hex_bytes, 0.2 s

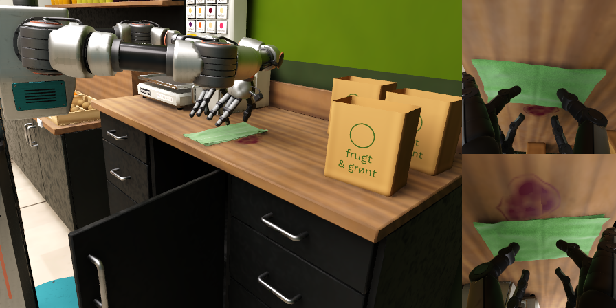R 26 319 1226, -15 97 17, -76 -1 -65, 61, tips 0 -42 145, 23 101 131, 0 37 147, -23 101 130. L -37 319 1297, 13 98 -18, 77 1 64, 60, tips 0 40 145, 23 -101 130, 0 -38 146, -23 -103 129. Base. Camera 1264, 1 34 94, 100 -2 0

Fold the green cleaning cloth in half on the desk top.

7FE8088168008008009388007DE8008007FC7F980082A7FE8007FC7FA80480180D80080080086980080080080080080080080080080080E804800800800
